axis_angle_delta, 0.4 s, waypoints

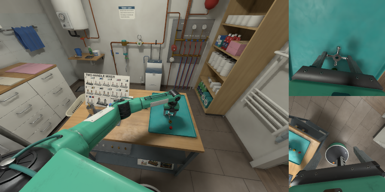R 420 -423 1141, 0 0 -100, -57 -82 0, 110. L 689 11 840, 0 0 -100, 27 -96 0, 71. Base. Camera 135 27 1484, 71 27 -65, 35 -94 0

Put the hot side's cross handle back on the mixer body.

right position: 0.0 0.0 0.0; rotation: -0.99 -0.10 -0.10 0.1
left position: -0.2 0.6 7.6; rotation: -0.90 -0.19 0.38 0.1; gripper: 6.6
base: 0.0 0.0 0.0
